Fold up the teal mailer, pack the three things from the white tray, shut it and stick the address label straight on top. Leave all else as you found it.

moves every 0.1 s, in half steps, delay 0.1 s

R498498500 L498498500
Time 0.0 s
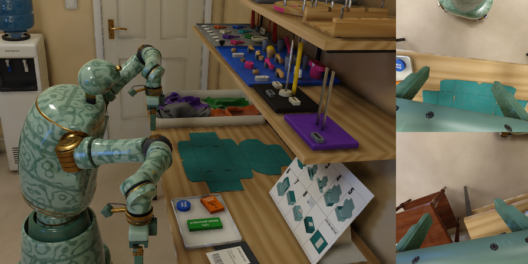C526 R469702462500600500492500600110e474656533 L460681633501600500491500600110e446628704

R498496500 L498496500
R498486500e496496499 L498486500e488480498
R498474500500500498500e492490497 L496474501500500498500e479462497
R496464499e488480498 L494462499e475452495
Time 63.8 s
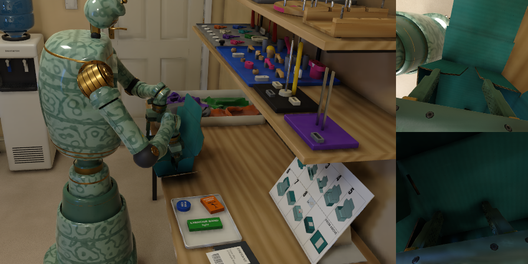C526 R484739649513599504469500595069e460686576 L459721686492600496593508536075e423682746

L516512506502500498500
L514512506500500498491
L516512506500500498500
L514512506502500498495
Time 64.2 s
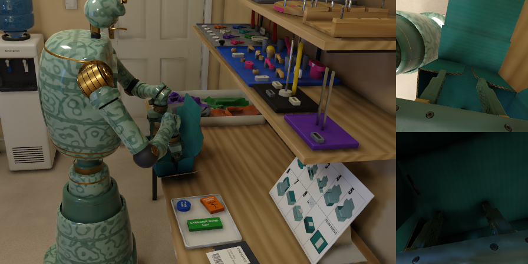C526 R484739649513599504470500595069e460686576 L461722687494600497593506536055e423682745

L516512506502500498500
L514512506502502496500e490512490
L512514506
L508516504500500502493
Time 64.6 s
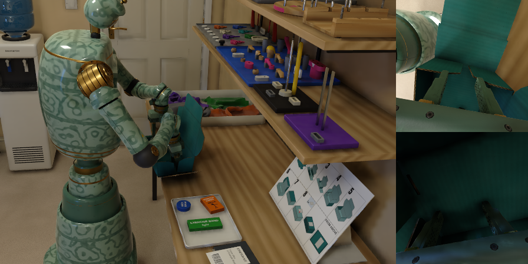C526 R484739649513599504470500595069e460686576 L462722687497600498593504536048e423683745

L506518504498500506500
L502516502
L502516502498500506500
L502518502
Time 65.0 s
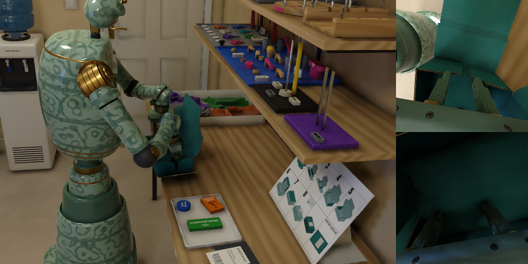C526 R484739649513599504470500595069e460686576 L463722688496600498593505536040e422683744

hold
L504516502500500502503
L504516502500500502503
L504518502500500502503
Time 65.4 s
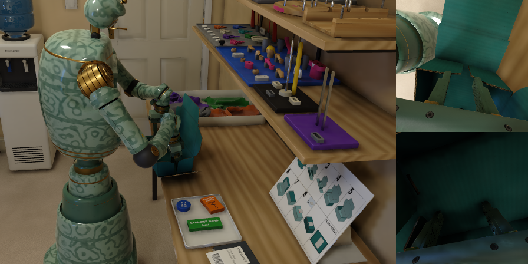C526 R484739649513599504470500595069e460686576 L462723687494600497593507536040e423683744

L504518504500502500503
L504518504500502500497
hold
hold
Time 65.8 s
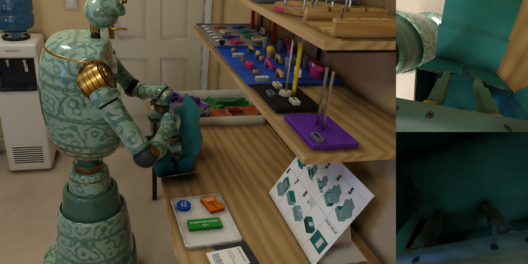C526 R484739649513599504470500595069e460687576 L462723688493600497593507535036e423683744

R498472494498498504491
R494428488496496508480
R496398486498494510500
R496400478498494512478
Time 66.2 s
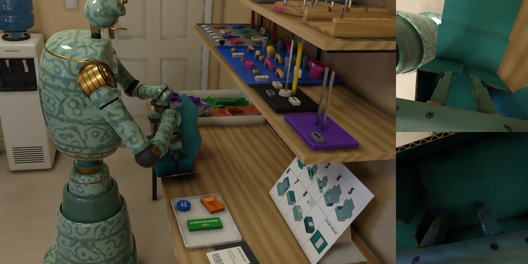C526 R483730647510599503468500595049e464683575 L462723688493600497593507535036e423683744

R499412458508496514500
R503428436520498516481
R504440420526498517500
R508448414526498519494
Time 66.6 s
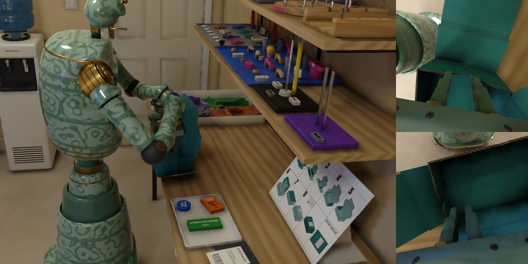C526 R483714639502599510466491594006e467677565 L463723688493600497593507535036e423683744

R514462414530496521500e448474393
R520476412538492521500e430480401
R526490409542490521500e426480413
R530498409544490519500e437478431
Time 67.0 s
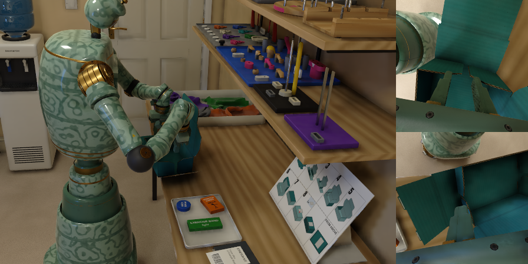C526 R485706621487594532466465588000e457672543 L463723688493600497593507535036e423683744

R534500409544490519500e449482449
R534504411544488519500e469488471
R532518421546490521500e488502494
R531540435546492523500e504516518
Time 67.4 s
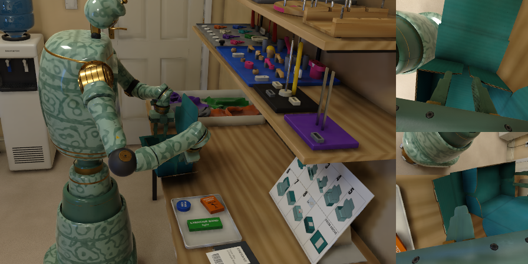C526 R491705602472576558467435569000e446668532 L462723687493600497593507535036e423683744

R523566462542496521500e519534542
R514586492534498517500e525544560
R495586528522498512500e513548562
R479568554510500506500
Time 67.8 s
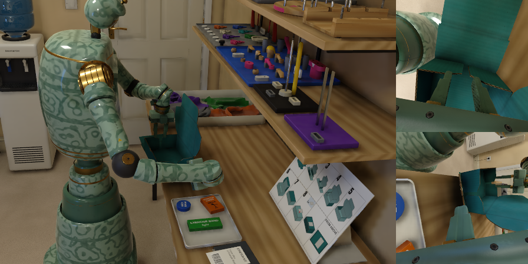C526 R496718593460549578477413543000e449674539 L463723687493600497593507535036e423683744

R481540544
R492516518
hold
hold
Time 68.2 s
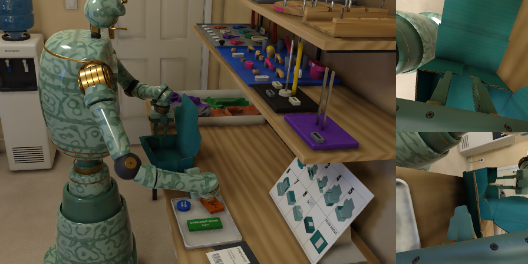C526 R493727600459544580479410539000e448680546 L463723687493600497593507535036e423683744

hold
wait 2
R504502502
hold
hold
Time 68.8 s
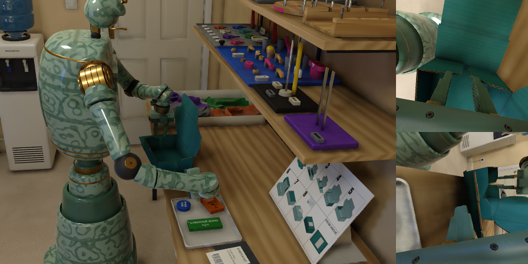C526 R493727600459544580479410539000e448680546 L463723687493600497593507535036e423683744

hold
R494472520496498500500
R487446542492498498500
R481436556490500494500
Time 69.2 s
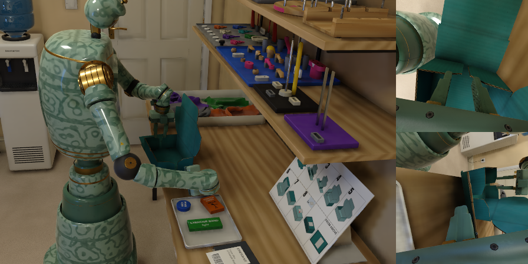C526 R493723603458546578478411541000e448680545 L463723687493600497593507535036e423683744

R477444560488502494500
R477452566488504494500
R475462570488508494500e488510502
R473472577488510494500e488518512
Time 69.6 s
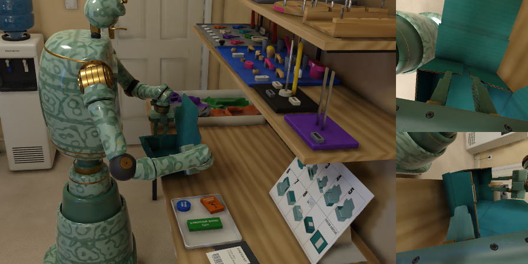C526 R488712616462555575475417549000e445678541 L463723687493600497593507535036e423683744

R475480574488512494500e492518518
R485490548
hold
hold
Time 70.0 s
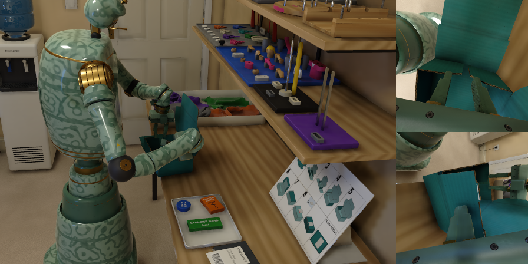C526 R483709628469561573476421556000e444681544 L463723688493600497593507535036e423683744

hold
R502500502500500500534
hold
hold
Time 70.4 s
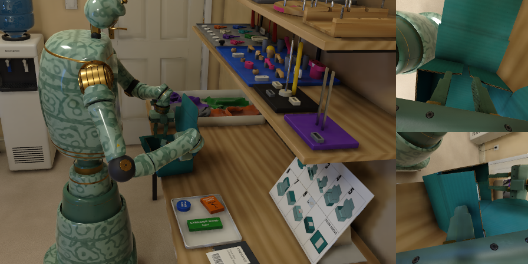C526 R483709628469561573476421556028e443681544 L463723688493600497593507535036e423683744

hold
R502502502500500500514
R506516512500506500500
R510534524498510500516
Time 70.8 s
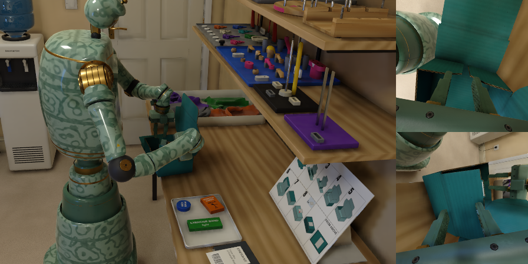C526 R484709628470561573476421556048e443681544 L463723687493600497593507535036e423683744

R505540536490510498500
R495534540476504492500
R491530534466502487500
R492532524458500481505e523506528
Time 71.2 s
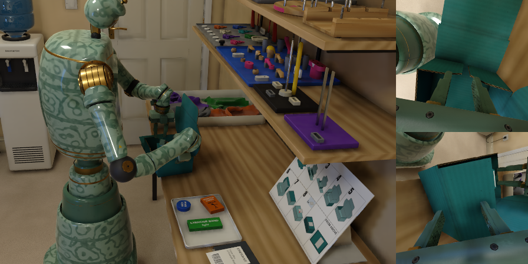C526 R483716635475570567476428566064e444685549 L463723687493600497593507535036e423683744

R494532514456500479500e523506530
R496526508456500477500
R498526504459502473500
R500528500465504467493
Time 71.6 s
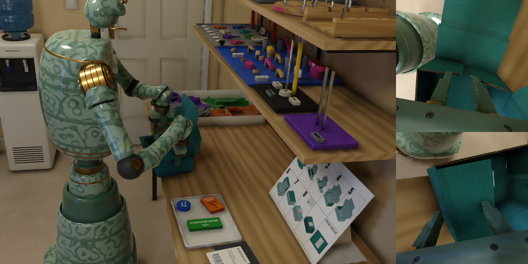C526 R482722638489590542468457584069e449685555 L463723687493600497593507535036e423683744

R502530500469506463500
R504530500471506463493
R506528498479506462500
R506528494487506464492
